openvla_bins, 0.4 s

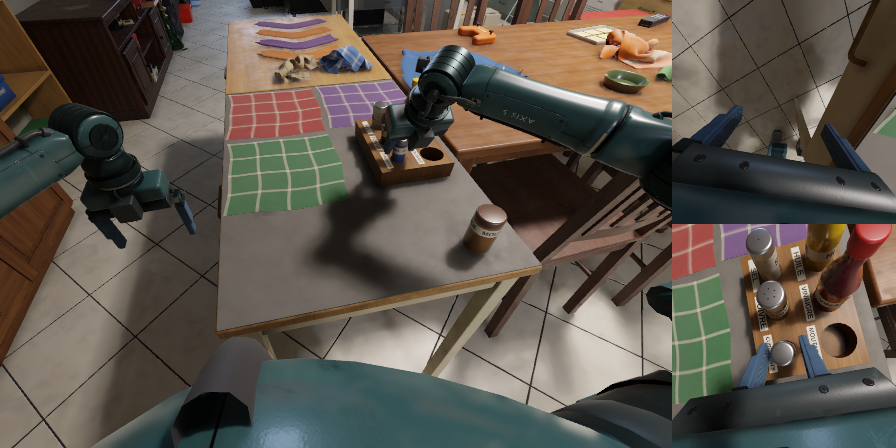R 131 -161 633, -11 22 97, 98 -16 15, 41. L -328 17 560, 0 67 74, 96 -20 18, 110. Base. Head -16 48. Camera 1182, 0 -67 -74

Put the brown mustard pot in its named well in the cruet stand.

129 126 121 128 128 128 162 128 128 128 128 128 128 255 128 128 128 128 128
